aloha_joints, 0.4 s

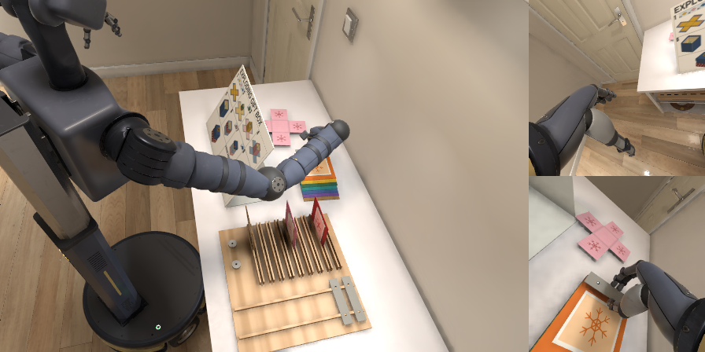R joints 51 31 -29 50 72 -71 -57, 665 -313 54, -1 0 -100, 62 79 0, 22, tips 15 28 124, 24 66 125, 7 65 125, -11 43 56, -22 41 51. L joints 61 124 -40 142 102 -59 30, 317 374 342, 0 0 -100, -100 0 0, 96, tips 15 12 123, 21 -106 124, 4 -106 125, -13 -107 122, -28 -104 102. Torso joints 718. Base. Camera -168 -729 1002, 50 38 -78, 66 -75 6
[1.058, 2.168, -0.703, 2.476, 1.775, -1.025, 0.521, 1.00, 0.015, 0.012, 0.123, 0.021, -0.106, 0.124, 0.004, -0.106, 0.125, -0.013, -0.107, 0.122, -0.028, -0.104, 0.102, 0.884, 0.541, -0.501, 0.868, 1.253, -1.247, -0.996, 0.23, 0.015, 0.028, 0.124, 0.024, 0.066, 0.125, 0.007, 0.065, 0.125, -0.011, 0.043, 0.056, -0.022, 0.041, 0.051, 0.718, 0.000, 0.000, 0.000]

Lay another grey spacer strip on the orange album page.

[1.058, 2.168, -0.703, 2.476, 1.775, -1.025, 0.521, 1.00, 0.015, 0.012, 0.123, 0.021, -0.106, 0.124, 0.004, -0.106, 0.125, -0.013, -0.107, 0.122, -0.028, -0.104, 0.102, 0.881, 0.537, -0.501, 0.859, 1.253, -1.241, -1.005, 0.08, 0.016, 0.037, 0.122, 0.023, 0.062, 0.124, 0.006, 0.061, 0.124, -0.011, 0.043, 0.055, -0.021, 0.041, 0.051, 0.718, 0.000, 0.000, 0.000]
